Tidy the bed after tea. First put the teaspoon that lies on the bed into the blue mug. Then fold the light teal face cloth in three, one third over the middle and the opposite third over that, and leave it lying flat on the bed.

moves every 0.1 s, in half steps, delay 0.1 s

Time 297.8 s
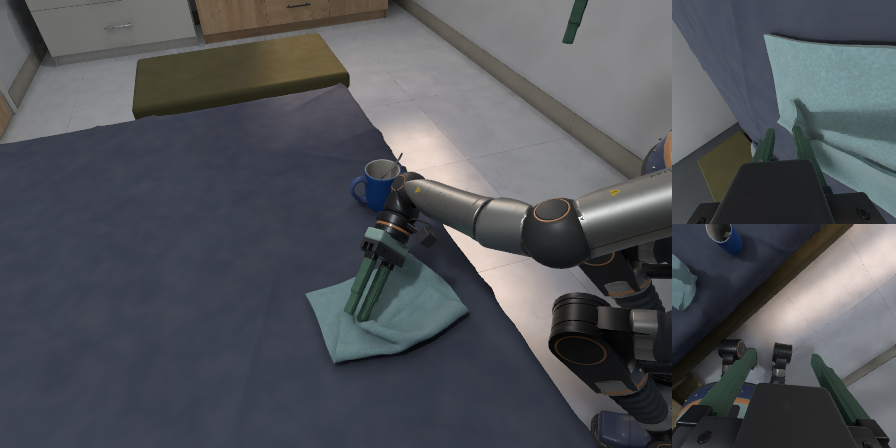C543 R605578464499600501548500588080e657536511 L499653361457556429563575521026e563595349

L497506505513488525500
L499504504511492517500
L500502502506496509500
hold
hold
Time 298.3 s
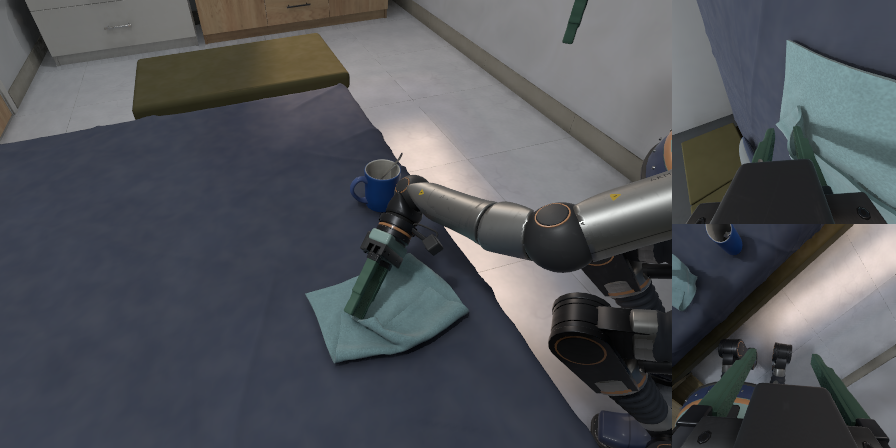C543 R605578464499600501548500588080e657536511 L499654362453554431544583535026e564596349

L500500498
L501500496
L502498490
L503498488
L500500490
L499500494
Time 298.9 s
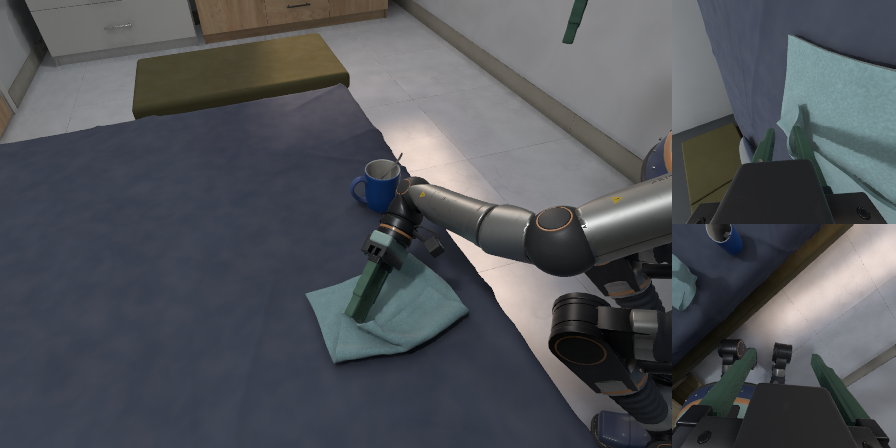C543 R605578464499600501548500588080e657536511 L499654361453554431544583535026e564596347

hold
hold
hold
L500500500500500500474
hold
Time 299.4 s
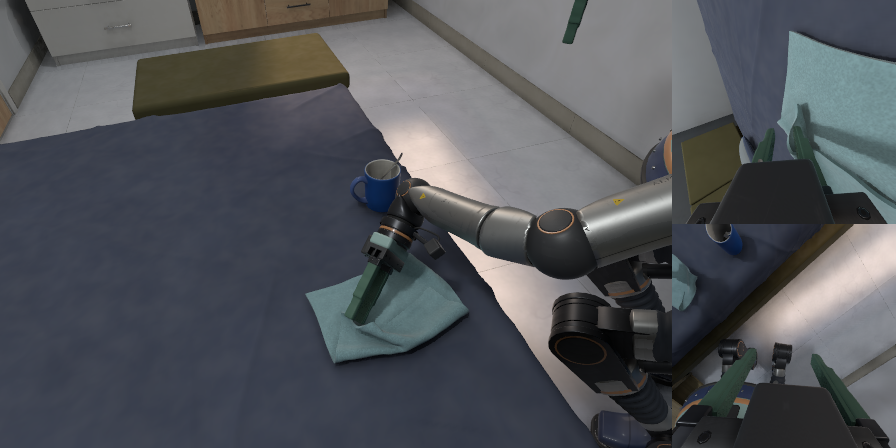C543 R605578464499600501548500588080e657536511 L499654360453555431544583535024e564596346

hold
hold
hold
hold
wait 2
L502498500503504495534
